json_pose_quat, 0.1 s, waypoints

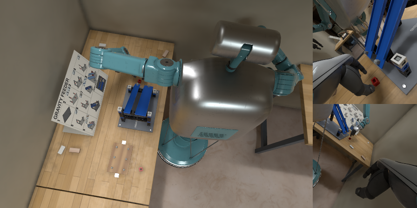R 411 -139 210, 0 0 -100, 25 97 0, 21, tips 15 22 125, 15 73 125, 6 43 74. L 254 385 62, 0 0 -100, 20 98 0, 25, tips 15 -19 125, 15 -73 126, 6 -44 74. Base. Camera -393 281 1282, 36 -2 -93, 8 -100 5
{"right": {"position": [0.411, -0.139, 0.210], "rotation": [0.000, -0.127, -0.992, 0.001], "gripper": 0.021, "thumb": [0.015, 0.022, 0.125], "index": [0.015, 0.073, 0.125], "middle": [0.006, 0.043, 0.074]}, "left": {"position": [0.254, 0.385, 0.062], "rotation": [0.001, -0.098, -0.995, 0.001], "gripper": 0.025, "thumb": [0.015, -0.019, 0.125], "index": [0.015, -0.073, 0.126], "middle": [0.006, -0.044, 0.074]}, "base": [0.000, 0.000, 0.000]}

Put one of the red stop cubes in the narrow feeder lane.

{"right": {"gripper": 0.023, "thumb": [0.016, 0.022, 0.125]}, "left": {"rotation": [0.001, -0.099, -0.995, 0.000], "gripper": 0.019, "thumb": [0.015, -0.024, 0.124], "index": [0.015, -0.068, 0.125], "middle": [0.007, -0.044, 0.073]}}
